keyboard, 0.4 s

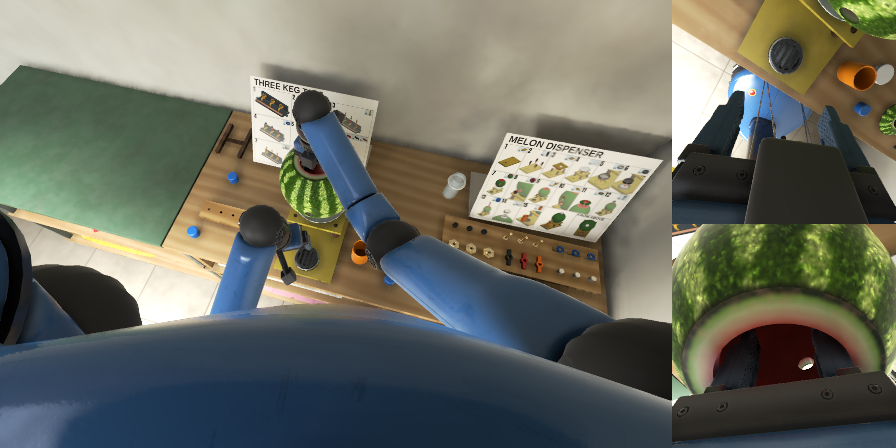R -48 692 460, 1 100 1, 89 0 -46, 54. L -114 707 250, 7 98 18, 98 -10 15, 80. Base. Camera 962, 0 91 40, 100 0 0

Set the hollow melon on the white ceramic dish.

R> d1 f22 e1 z6
